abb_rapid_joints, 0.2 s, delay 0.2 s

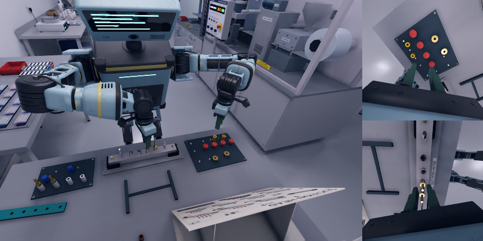R joints 129 16 -101 107 -81 79 -15, 419 -12 103, 0 0 -100, -97 -26 0, 22. L joints 134 66 -99 118 -81 92 -83, 433 319 152, 0 0 -100, 71 -70 0, 32. Torso joints 407. Base. Camera 947 -57 657, -73 27 -63, 30 95 6
T_ROB_R: MoveAbsJ [129.0,16.0,-101.0,107.4,-81.0,79.3,-15.4], vmax, fine, tool0;
T_ROB_R: g_MoveTo 21.6;
T_ROB_L: MoveAbsJ [133.9,65.7,-99.3,118.2,-80.6,92.5,-82.7], vmax, fine, tool0;
T_ROB_L: g_MoveTo 31.9;
Set_torso [406.7];
Set_base [0.0,0.0,0.0];

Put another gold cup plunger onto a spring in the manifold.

T_ROB_R: MoveAbsJ [132.5,22.0,-97.5,109.6,-76.7,83.8,-18.9], vmax, fine, tool0;
T_ROB_L: MoveAbsJ [133.9,65.6,-99.3,118.2,-80.6,92.5,-82.5], vmax, fine, tool0;
